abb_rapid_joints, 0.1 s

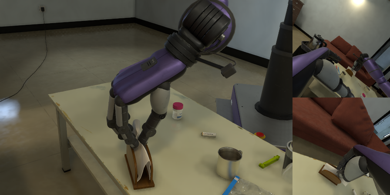R joints 30 5 1 84 149 92 -125, 796 -555 109, -11 -5 -99, 43 -90 0, 0, tips 26 69 217, 36 92 217, 7 95 219, -22 96 213, -48 99 191. L joints 2 29 -22 111 93 -35 7, 575 57 277, -14 -96 -25, -98 17 -9, 168, tips 26 18 216, 37 -182 218, 7 -183 219, -22 -184 213, -49 -181 180. Torso joints 337. Camera 1414 -423 525, -89 -16 -43, -20 98 4
T_ROB_R: MoveAbsJ [29.6,4.8,1.4,83.8,148.8,92.4,-125.5], vmax, fine, tool0;
T_ROB_R: g_MoveTo 0.0;
T_ROB_R: Set_thumb [26.5,68.7,217.3];
T_ROB_R: Set_index [36.4,92.5,217.2];
T_ROB_R: Set_middle [7.3,95.4,219.3];
T_ROB_R: Set_ring [-21.9,96.2,213.1];
T_ROB_R: Set_little [-48.1,99.5,191.1];
T_ROB_L: MoveAbsJ [2.1,28.6,-21.7,111.1,92.9,-35.1,7.2], vmax, fine, tool0;
T_ROB_L: g_MoveTo 168.0;
T_ROB_L: Set_thumb [26.3,18.5,216.2];
T_ROB_L: Set_index [36.9,-182.3,218.3];
T_ROB_L: Set_middle [7.0,-182.9,219.3];
T_ROB_L: Set_ring [-21.9,-184.0,212.8];
T_ROB_L: Set_little [-49.1,-180.7,180.0];
Set_torso [337.3];

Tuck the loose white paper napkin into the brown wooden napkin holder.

T_ROB_R: MoveAbsJ [29.3,4.5,1.6,84.2,148.8,91.3,-124.2], vmax, fine, tool0;
T_ROB_R: Set_thumb [29.5,72.3,216.4];
T_ROB_R: Set_index [36.3,87.3,215.2];
T_ROB_R: Set_middle [7.3,95.6,219.4];
T_ROB_L: MoveAbsJ [2.1,28.6,-21.7,111.1,92.8,-35.0,7.3], vmax, fine, tool0;
